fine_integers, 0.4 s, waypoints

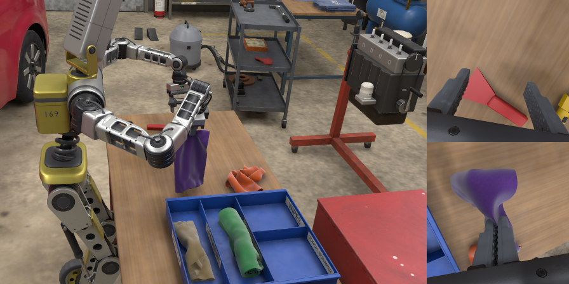R 420 -143 272, 0 35 -94, 0 94 35, 3. L 458 294 152, 4 -17 -99, -97 -26 0, 70. Base. Camera 67 -1705 1130, 24 84 -49, 97 -23 7
42012,-14305,27247,45,-30918,-5514,321,45825,29415,15228,23985,-18446,2026,6951,0,0,0

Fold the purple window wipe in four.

41867,-10611,24391,50,-31007,-5061,0,45820,29408,15235,23980,-18447,2031,6951,-16,-1,0
